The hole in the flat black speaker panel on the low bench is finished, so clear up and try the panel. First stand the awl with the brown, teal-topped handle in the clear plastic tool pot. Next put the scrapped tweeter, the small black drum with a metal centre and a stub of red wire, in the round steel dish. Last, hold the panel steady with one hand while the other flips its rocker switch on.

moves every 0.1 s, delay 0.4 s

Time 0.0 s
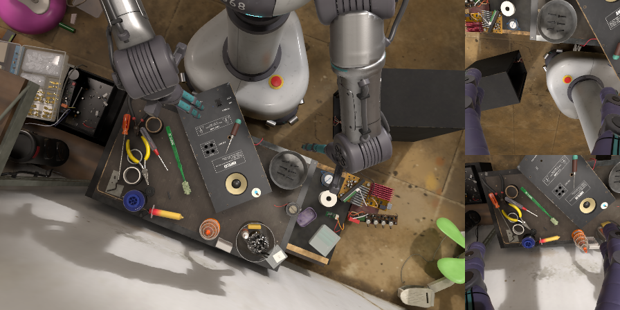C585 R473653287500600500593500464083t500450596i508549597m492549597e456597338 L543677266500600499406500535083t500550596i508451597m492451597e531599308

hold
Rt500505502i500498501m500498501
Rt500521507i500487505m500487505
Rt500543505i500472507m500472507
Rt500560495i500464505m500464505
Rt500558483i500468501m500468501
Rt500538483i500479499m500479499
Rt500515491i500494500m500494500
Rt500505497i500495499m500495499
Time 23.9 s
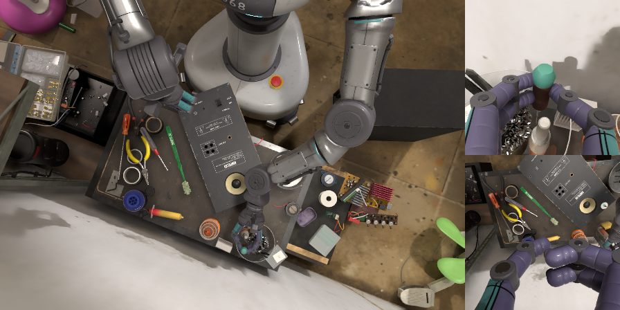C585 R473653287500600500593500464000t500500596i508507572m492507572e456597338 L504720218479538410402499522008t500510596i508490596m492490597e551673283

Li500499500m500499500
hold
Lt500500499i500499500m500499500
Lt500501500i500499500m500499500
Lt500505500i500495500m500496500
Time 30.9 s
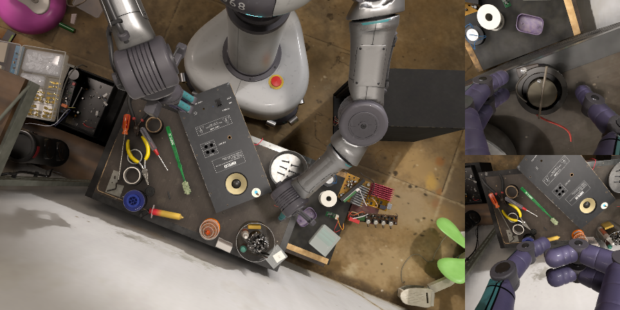C585 R473653287500600500593500464000t500500596i508507572m492507572e456597338 L536745238518596481428500430049t500531596i508470597m492470597e557675284

Lt500495500i500505500m500505500
hold
Li500505500m500505500
Lt500495500i500505500m500505500
Lt500495500i500505500m500505500
Lt500495500i500505500m500505500
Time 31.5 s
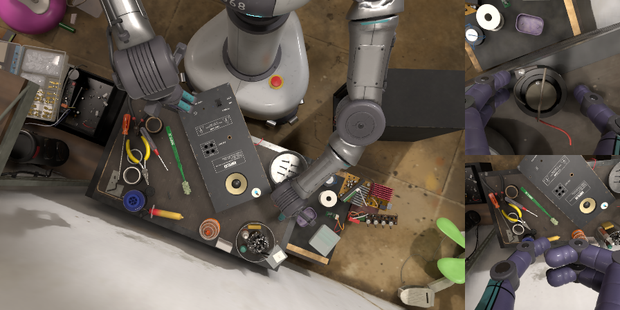C585 R473653287500600500593500464000t500500596i508507572m492507572e456597338 L536745238519596481428500430045t500528596i508473597m492471597e556675284

Lt500495500i500505500m500505500
Lt500499500i500501500m500505500
hold
Lm500505500
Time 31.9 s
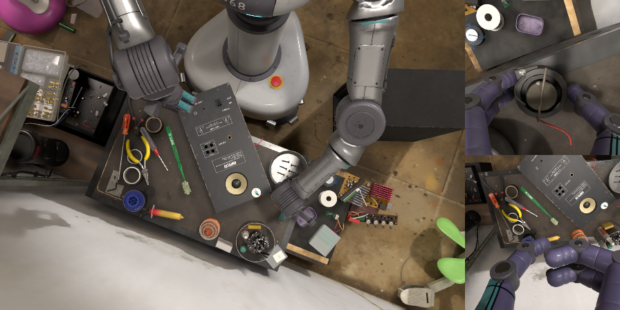C585 R473653287500600500593500464000t500500596i508507572m492507572e456597338 L536745238519596481428500430036t500523596i508478597m492474596e556675284

hold
Lt500498499m500501500
Lt500492498i500505498m500504499
Lt500487497i500510498m500508499
Lt500485496i500512497m500511498
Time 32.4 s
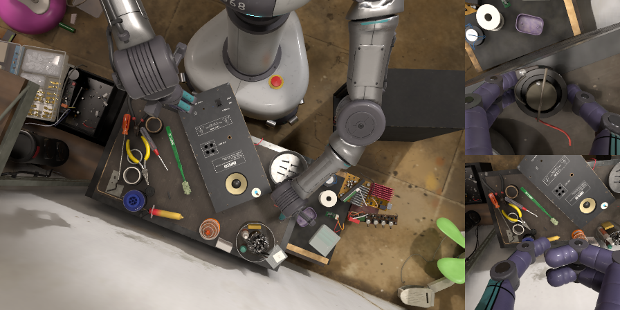C585 R473653287500600500593500464000t500500596i508507572m492507572e456597338 L536745238519596481428500430034t500523596i508478597m492477597e556675284

Lm500512498
Li500513497
hold
hold
L500497500
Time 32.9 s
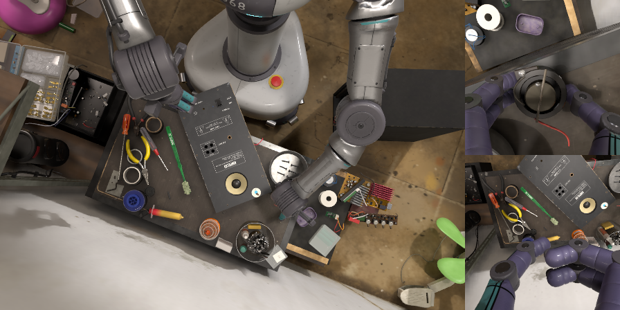C585 R473653287500600500593500464000t500500596i508507572m492507572e456597338 L536745238519596481428500430031t500520596i508479597m492478596e556675284

L500494500
L500491501
L500488503
L500486506
L500485508
L499486509e514497501
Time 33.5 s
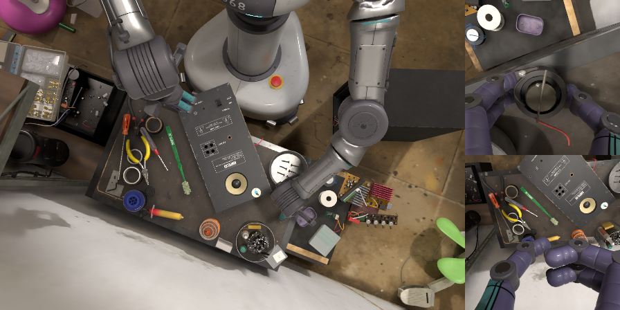C585 R473653287500600500593500464000t500500596i508507572m492507572e456597338 L536743238518596481428500430030t500520596i508479597m492478597e557675284

L499488511e513497501
L500490513
L499491514
L499493514
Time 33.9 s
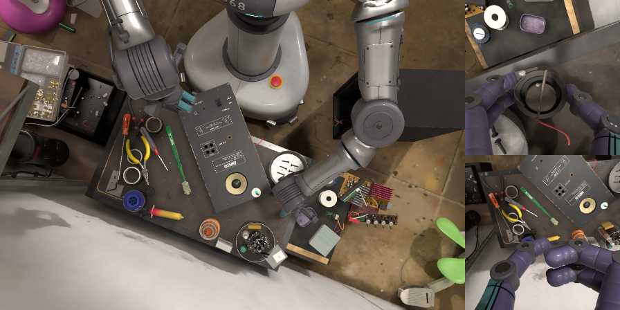C585 R473653287500600500593500464000t500500596i508507572m492507572e456597338 L536737240518596481428500430030t500520596i508479597m492478597e563671283

L499495515
L499497516
L499499516
L500501515
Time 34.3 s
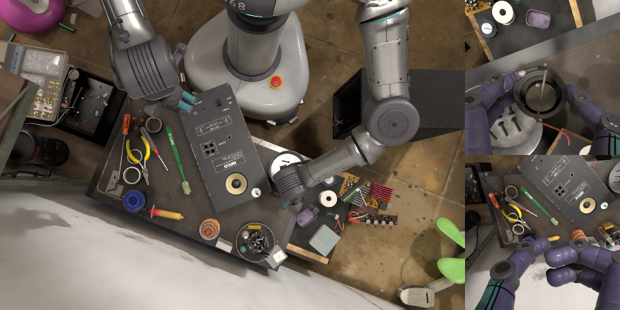C585 R473653287500600500593500464000t500500596i508507572m492507572e456597338 L535733246518596481428500430030t500520596i508479597m492478597e568670283

L499502514
L499504513
L500506513
L500508511
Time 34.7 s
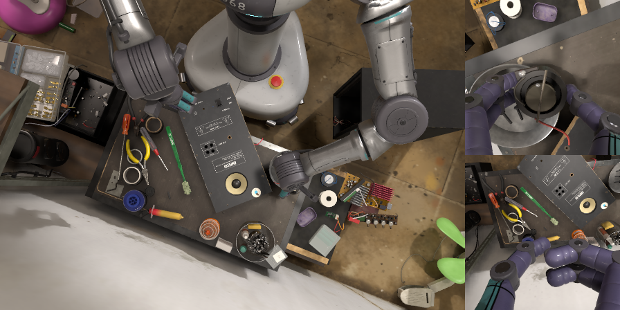C585 R473653287500600500593500464000t500500596i508507572m492507572e456597338 L535733253519596481428500430030t500520596i508479597m492478597e572669284

L500509509
L500509507
L500509505
L500507503
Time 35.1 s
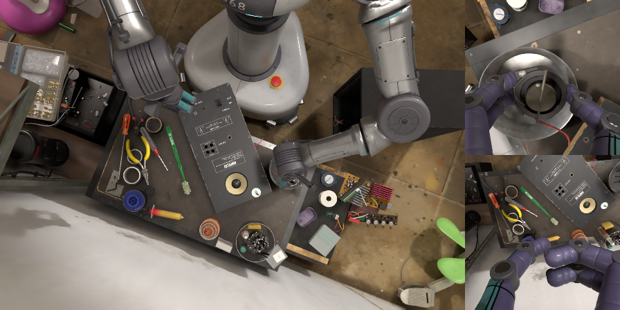C585 R473653287500600500593500464000t500500596i508507572m492507572e456597338 L535735258518596481428500430030t500520596i508479597m492478597e573670285

L500505502
hold
hold
hold
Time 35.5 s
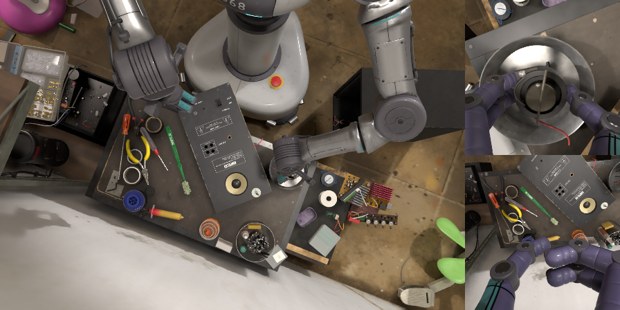C585 R473653287500600500593500464000t500500596i508507572m492507572e456597338 L535739261518596481428500430030t500520596i508479597m492478597e573672286

L500501499
L500503498
L500504499
L500504500
L500504500
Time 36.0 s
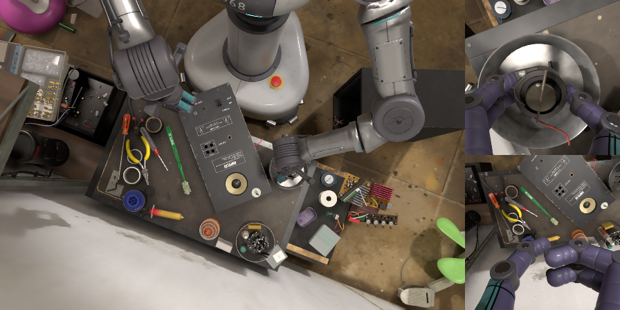C585 R473653287500600500593500464000t500500596i508507572m492507572e456597338 L535740261518596481428500430030t500520596i508479597m492478597e573672286

L501504500
L501503501
L500502501
L500499500
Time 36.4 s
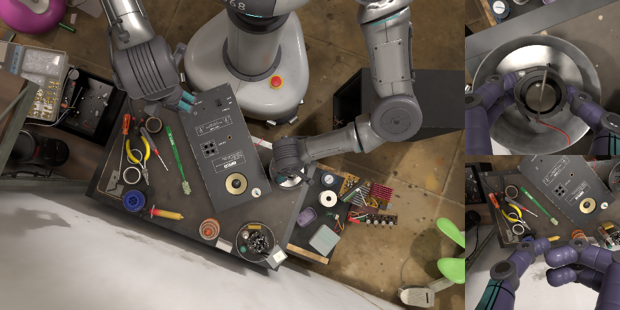C585 R473653287500600500593500464000t500500596i508507572m492507572e456597338 L534741261518596481428500430030t500520596i508479597m492478597e572673286

hold
hold
Lt500486496i500511498m500512497
L500500500
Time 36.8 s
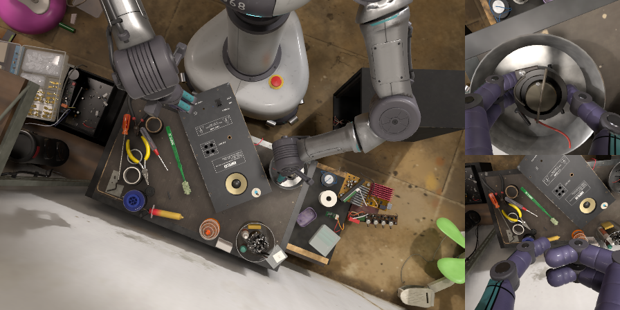C585 R473653287500600500593500464000t500500596i508507572m492507572e456597338 L535742261518596481428500430030t500520596i508479597m492478596e571674286

hold
Lt500492498i500507499m500507499
L500501501t500499500i500501500m500501500
Lt500501500i500499500m500499500
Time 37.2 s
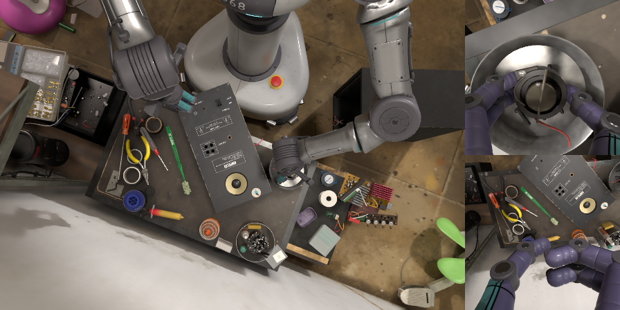C585 R473653287500600500593500464000t500500596i508507572m492507572e456597338 L535742261518596481428500430030t500520596i508479597m492478597e572673286

L500501500
Lt500501500i500499500m500499500
Li500499500m500499500
Lt500504500i500496500m500495500
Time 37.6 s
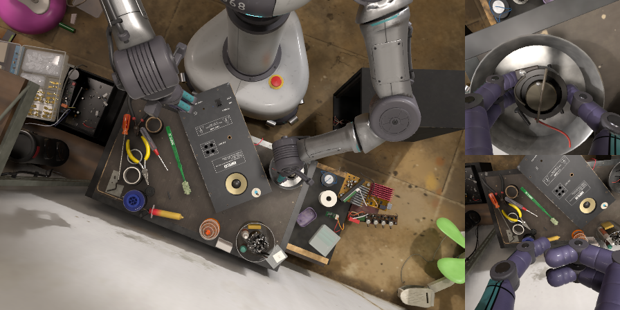C585 R473653287500600500593500464000t500500596i508507572m492507572e456597338 L535742261518596481428500430032t500521596i508479597m492478597e572673286

Lt500507500i500494500m500493500
Lm500495500
Lm500498500
hold
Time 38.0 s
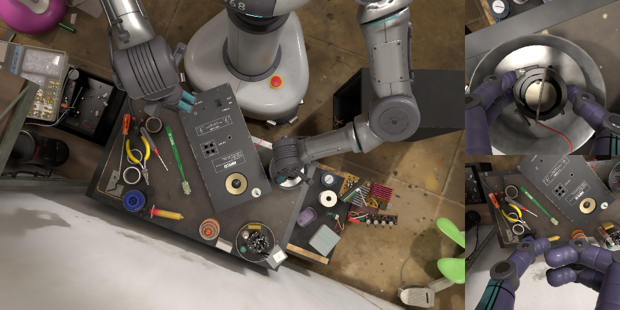C585 R473653287500600500593500464000t500500596i508507572m492507572e456597338 L535743261518596481428500430035t500523596i508477597m492476597e571674286

hold
hold
hold
R501502501 L500497500501500500500
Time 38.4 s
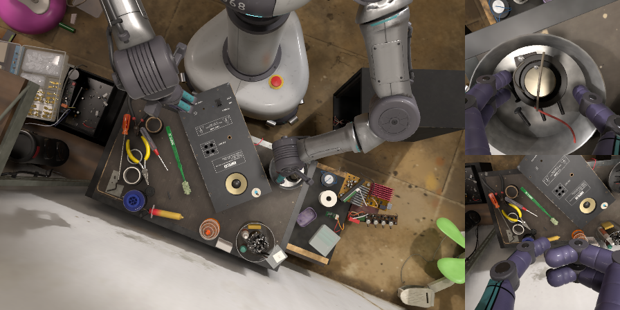C585 R473653287500600500593500464000t500500596i508507572m492507572e456597338 L535743261518596481428500430047t500530596i508472597m492471597e571674286

R502505503 L500494500
R503509504 L499490500501501501500
R505512505 L499487500501502501500
R506516506 L498484500501503501500
R507519507 L497482500501503501500
R508522508 L496481500502503501500
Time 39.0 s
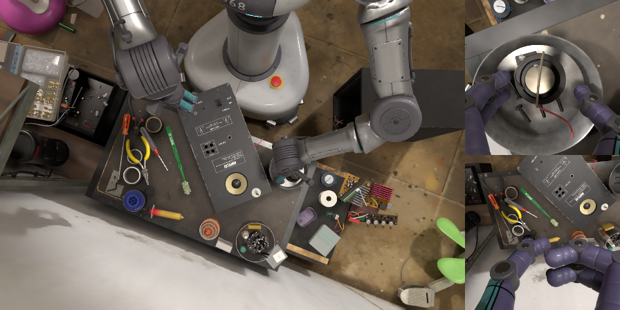C585 R473655288500600500593500464000t500500596i508507572m492507572e456597338 L535741261518597482428500430047t500530596i508472597m492471597e572673286

R509524509 L494480500502503501500
R509524509 L492481500502503501500
R508524509 L491483500502504501500t500502500i500498500m500498500
R508524508 L489485500502504501500
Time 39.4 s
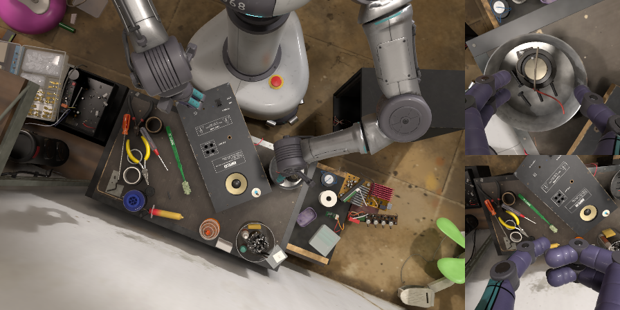C585 R476662291500600500593500464000t500500596i508507572m492507572e457597338 L533734261516597483425500433047t500530596i508472597m492471597e574670285

R508524508 L488486500502504501500
R507524508 L487488500502503501500t500503500i500497500m500497500
R506523508 L486490500502503501500t500501500i500498500m500498500
R506522507 L486492500502504501500t500504500i500496500m500496500
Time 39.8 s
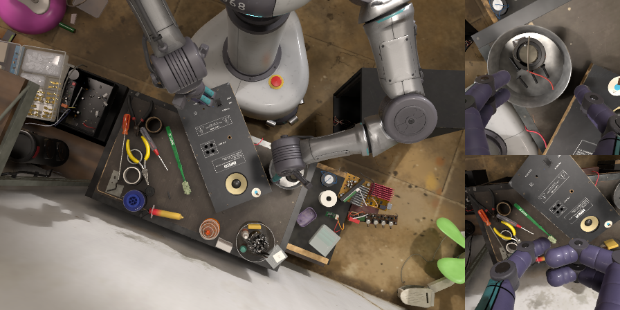C585 R480673294500600500593500464000t500500596i508507572m492507572e459598336 L530726261513598485422501438049t500531596i508471597m492470597e574666284

R507522506 L485493500502504502500t500501500i500498500m500499500
R506523506 L485494500502503502500t500504500i500495500m500496500
R505522506 L485496501502503501500t500501500i500499500m500499500
R505522506 L484498501502504501500t500504500i500496500m500496500
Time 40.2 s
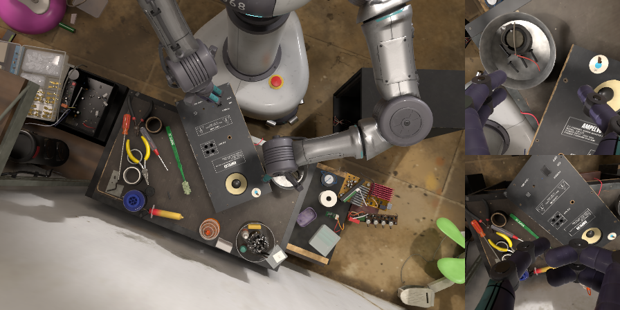C585 R483683298500600500593500464000t500500596i508507572m492507572e463600332 L524722261511599487419502442053t500533596i508468597m492468597e571664282

R505522505 L484499501502504501500t500501500i500499500m500499500e487505499
R505521504 L484500500502503501500t500504500i500496500m500496500
R505521504 L484502501502503502500t500501500i500499500m500499500
R504521504 L484503501502504502500t500504500i500496500m500496500
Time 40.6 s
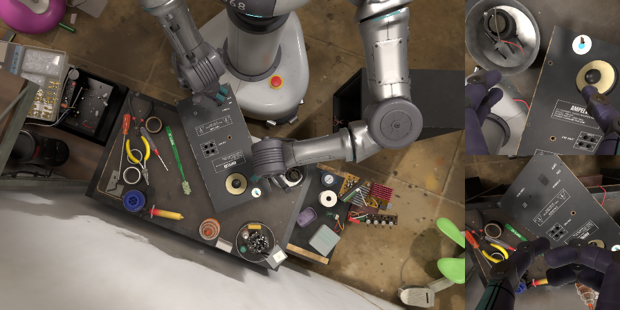C585 R485693300500600500593500464000t500500596i508507572m492507572e468604328 L517720261509599490416502446059t500536596i508465597m492465597e566664281

R503520504 L485505501502504501500t500501500i500499500m500499500
R503520503e506515490 L486506501502504501500t500505500i500496500m500495500
R503520503e502517490 L486507501502504501500t500502500i500499500m500498500
R503520503e499517490 L486509501501503501500t500504500i500495500m500496500
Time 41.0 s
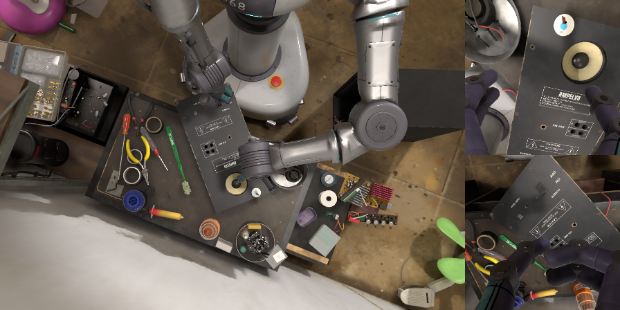C585 R487703302500600500593500464000t500500596i508507572m492507572e473610323 L510720261506600492413501451065t500538596i508462597m492462597e560665280

R502520502e497518490 L488510501501503502500t500504500m500496500
R502519502e496518490 L489510501502504502500
R501519502e496518491 L490511501502504501500
R501517501e496518492 L492512502502503501500
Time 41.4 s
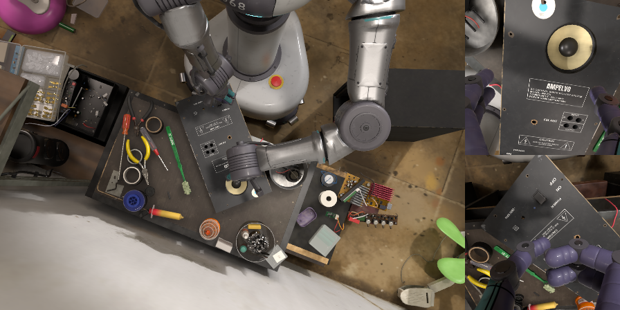C585 R488712304500600500593500464000t500500596i508507572m492507572e476616319 L504723261504600495410502456072t500542596i508459597m492459597e554667280

R501515501e497515494 L494512502502503501500
R500512501e499511496 L495510501
R500510501e500509497 L496508501501502501500
R500507500e498509497 L497506501
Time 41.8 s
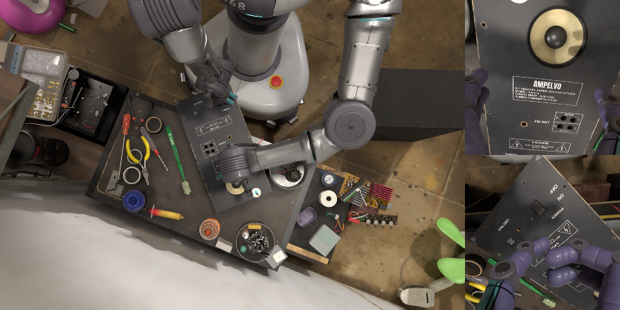C585 R489720304500600500593500464000t500500596i508507572m492507572e474624315 L499728261502600498408501461080t500546596i508455597m492455597e549669281

R500505500 L498504501
hold
hold
R500500500
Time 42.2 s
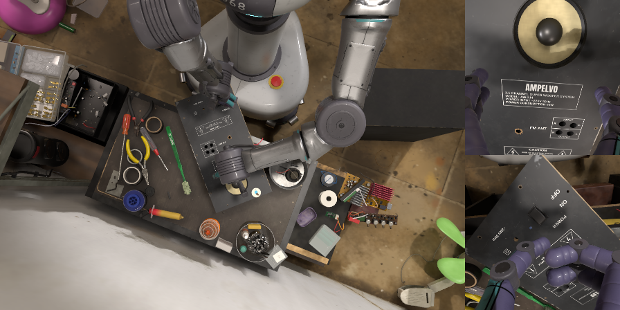C585 R489725305500600500593500464000t500500596i508507572m492507572e474629313 L497732262500600500407500464080t500546596i508455597m492455597e546672283

hold
L500500500
L500502500
L500504500
L500505500500501500500
L500505500
L500504500
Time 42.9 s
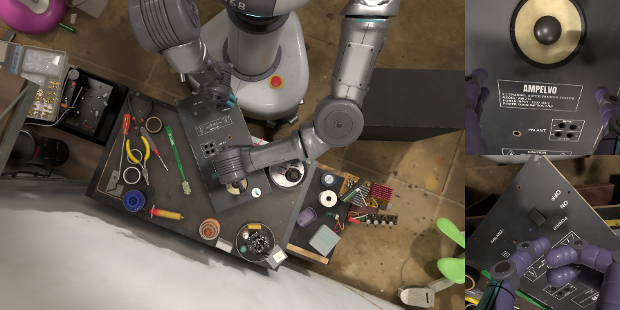C585 R489726305500600500593500464000t500500596i508507572m492507572e473631312 L497733262500600500407500464080t500546596i508455597m492455597e545672283

L500503500
L500503500
hold
L500502501
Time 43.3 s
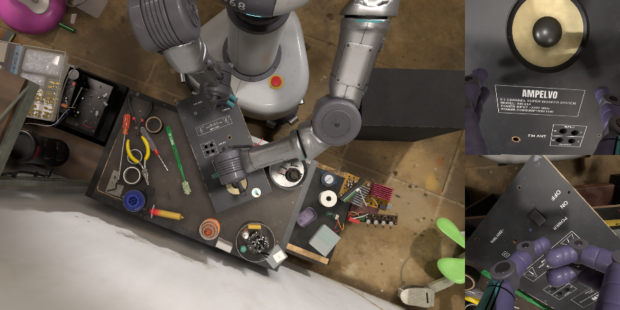C585 R489726304500600500593500464000t500500596i508507572m492507572e473631312 L497735262500600500406500465080t500546596i508455597m492455597e544673284

hold
L500501500
L500501500
L500502500
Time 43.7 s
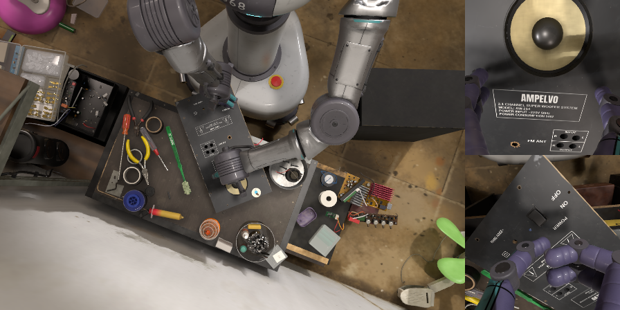C585 R489726304500600500593500464000t500500596i508507572m492507572e473631312 L497736262500600500406500465080t500546596i508455597m492455597e544674284

Li500499500
L500500500i500500499
hold
Lt500500499
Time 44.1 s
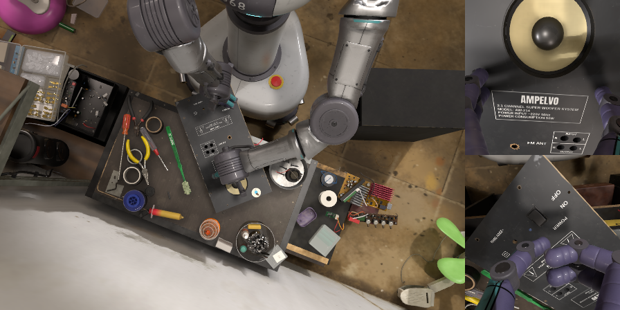C585 R489726304500600500593500464000t500500596i508507572m492507572e473631312 L497737262500600500406500465080t500546596i508455597m492455597e544674284

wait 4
L500501500t500500501
L500503500
L500504500m500501500
Li500500501
hold
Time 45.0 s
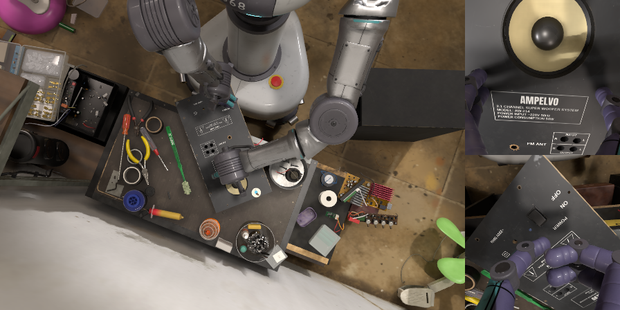C585 R489726304500600500593500464000t500500596i508507572m492507572e473631312 L497737262500600500406500465080t500546595i508455596m492455597e544674284

hold
L501505501
Li500501501m500502501
L501504501
hold
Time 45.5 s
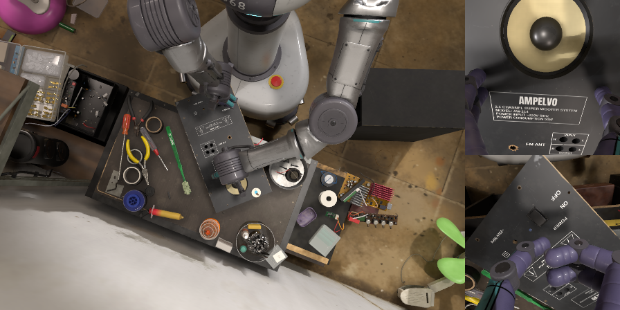C585 R489726305500600500593500464000t500500596i508507572m492507572e473631312 L497737262500600500406500465081t500546596i508454597m492454596e543674284

Lt500500499i500502500m500502500
hold
Lm500502500
Lt500499500i500502501m500503501
hold
R500502500
R500505500 Lt500499501
R499508500e498508498 Lt500498501
R499510499e496511497
R500510500e496512497 Lt500498501
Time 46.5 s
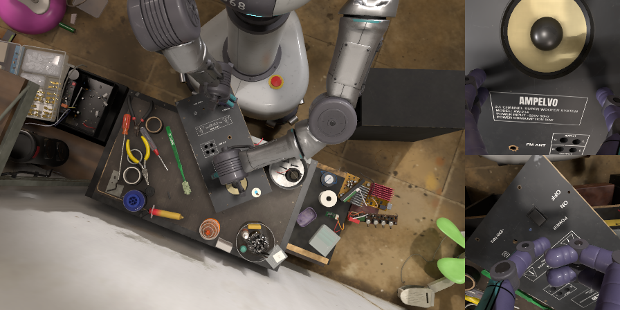C585 R489726305500600500593500464000t500500596i508507572m492507572e473631312 L497737262500600500406500465081t500547595i508454596m492454596e543674284

R500510500e498509498 L501504500i500503501
R500509500e498510498
R500507500e496509498 Lt500498501
R500505500e498506499
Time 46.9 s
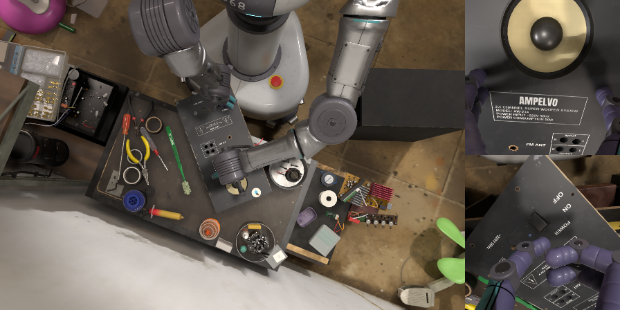C585 R489730304500600500593500464000t500500596i508507572m492507572e473634311 L497737262500600500406500465081t500547595i508454596m492454596e543674284

hold
Lm500504502
Lt500498502
hold
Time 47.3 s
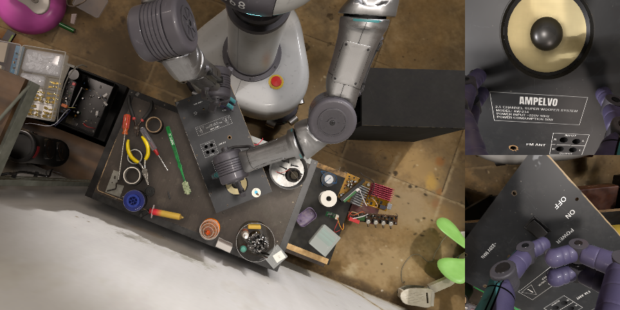C585 R489733305500600500593500464000t500500596i508507572m492507572e471638310 L497737262500600500406500465081t500546596i508454596m492454596e543674284

hold
R499502500e495504499 Lt500497500i500503501
Re493505499 Lt500499500m500502501
R500502499 Lt500494501i500506501m500506501
R501502500e495503500 Lt500489503i500510502m500510502
Re493503500 Lt500488503i500510502m500511502
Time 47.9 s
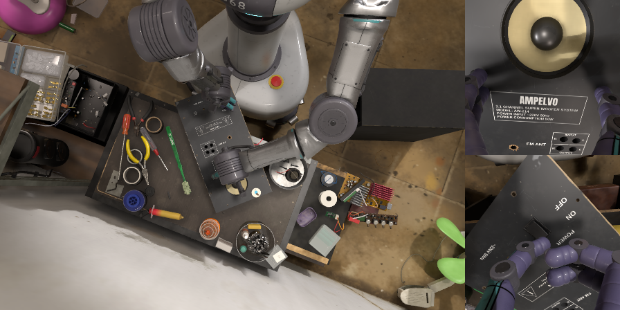C585 R489734305500600500593500464000t500500596i508507572m492507572e472639310 L497737262500600500406500465080t500546597i508455597m492455597e543674284

R500501500 Lt500490502i500508502m500508502
Re495505499 L501504501t500493501i500505501m500506501
R500501500 Lt500495501i500503501m500504501
R500502500e492504500 Lt500497501i500502501m500502501
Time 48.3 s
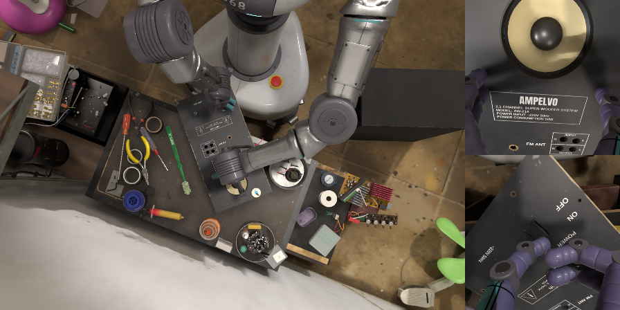C585 R489735305500600500593500464000t500500596i508507572m492507572e469641310 L497737262500600500406500465080t500546596i508455597m492455597e543674284

R500502500e492506500 Li500501501
R500501500e493505500 Lt500499500m500501500
R500501500e494504500
Re495505500 Li500501500m500501500
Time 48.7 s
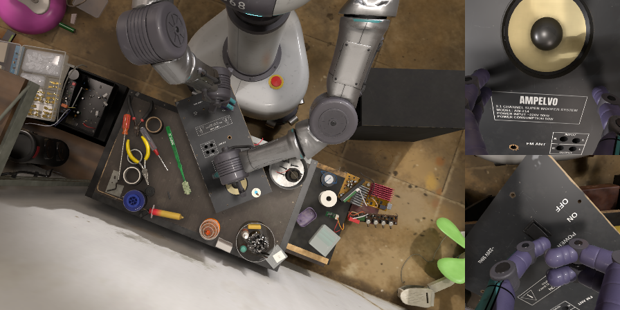C585 R489735305500600500593500464000t500500596i508507572m492507572e467642310 L497737262500600500406500465077t500544597i508456597m492456597e543674284

R500501500 Lt500501500i500499500m500499500
R500502500t500499501e495506500
Re494506500
R500502500
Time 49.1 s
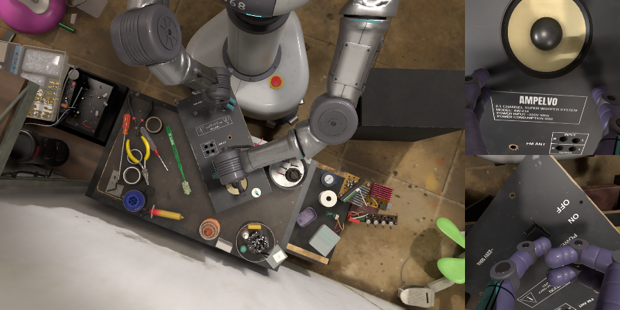C585 R489736305500600500593500464000t500501596i508507572m492507572e464644310 L497737262500600499406500465077t500544597i508456597m492456597e543674284

R500502499t500497502
R500503499e497505500
Re496505500
R500500500t500495503
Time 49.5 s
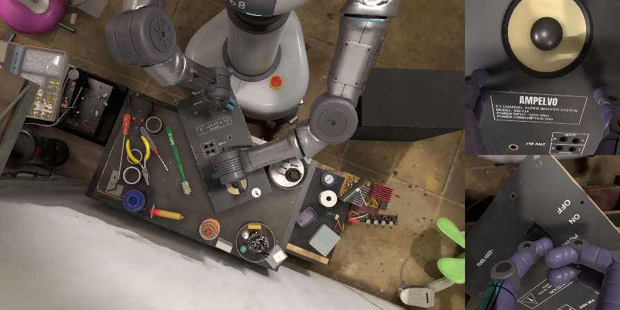C585 R489736305500600500593500464000t500502595i508507572m492507572e461645310 L497737262500600499406500465078t500545596i508456597m492456597e543674284

hold
Rt500494503
hold
Rt500494503
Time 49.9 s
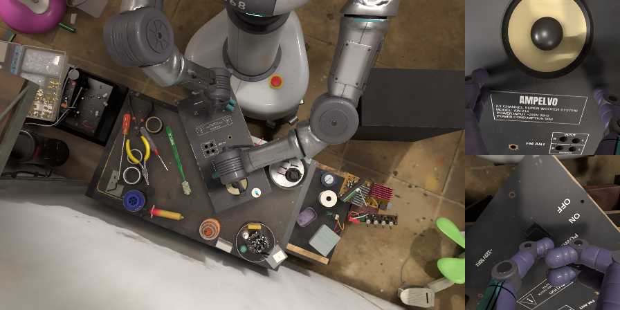C585 R489736305500600500593500464000t500503595i508507572m492507572e460646310 L497737262499600499406499465078t500545596i508456597m492456597e544674284

hold
R499500500t500493503
R499496501t500493504
R499490501
R499483501
R498477501t500502499
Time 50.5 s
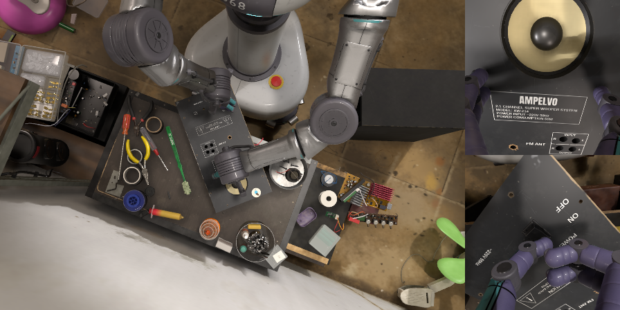C585 R489736304500600500593500464000t500502595i508507572m492507572e460646310 L497737262500600499406500465078t500545596i508455597m492455597e544674284

R496474502t500504497
R494474503t500504497
R492477504
R491479505
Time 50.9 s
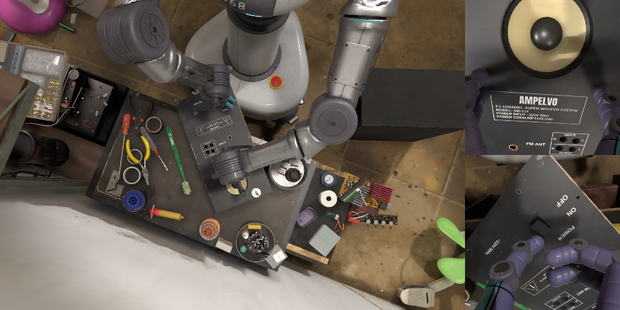C585 R488731305500600500593500464000t500495599i508507572m492507572e459642310 L497737262500600500406500465078t500545596i508455597m492455597e543674284

R489480506
R487482508
R485484509
R483486509
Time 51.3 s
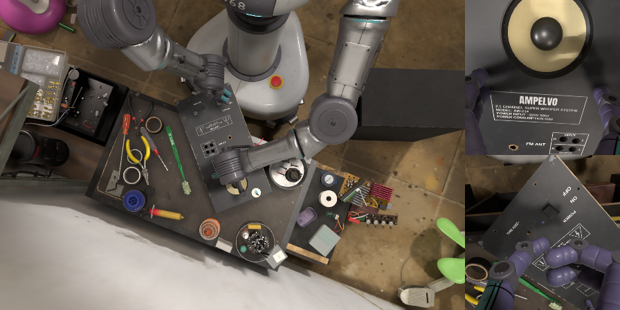C585 R486720306500600500593500464000t500500596i508507572m492507572e456632313 L497737262500600500406500465078t500545596i508455597m492455597e543674284

R481487509
R481489510
R484492509
R489495506
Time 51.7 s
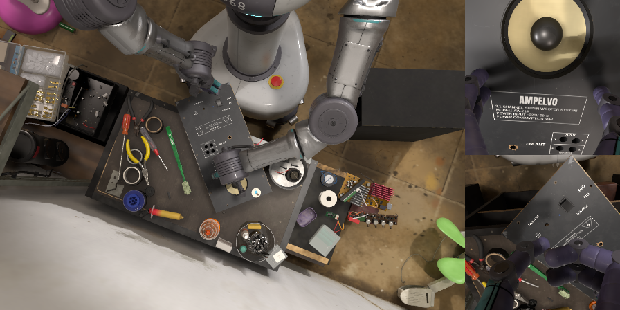C585 R480712310500600500593500464000t500500596i508507572m492507572e451624317 L497737262500600500406500465078t500545596i508455597m492455597e543674284

R494498503
hold
hold
hold
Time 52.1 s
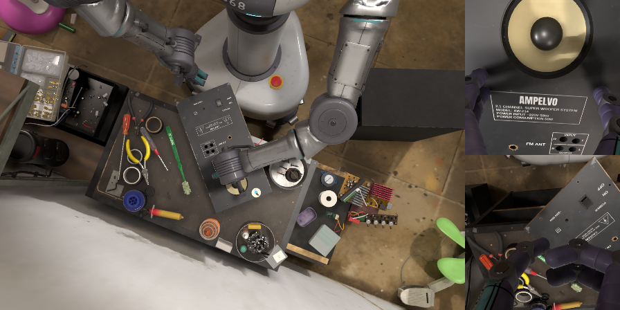C585 R472708314500600500593500464000t500500596i508507572m492507572e445618322 L497737262500600500406500465078t500545596i508455597m492455597e543674284

L501500501
L501495501
L501487500
L502480500t500501500i500499500m500499500
L504477501t500502500m500498500
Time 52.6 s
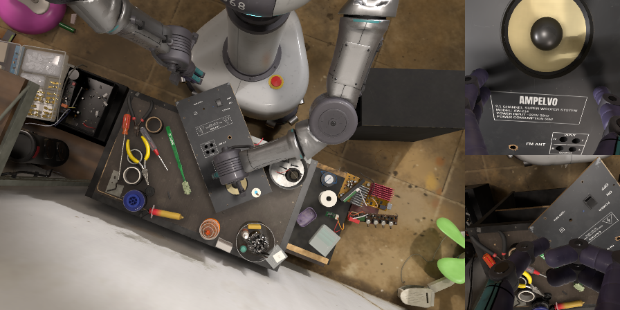C585 R471708314500600500593500464000t500500596i508507572m492507572e444618323 L497737262500600500406500465078t500545596i508455597m492455597e543674284

L505476501i500498500
L507477501
L509478501t500501500m500499500
L510479502
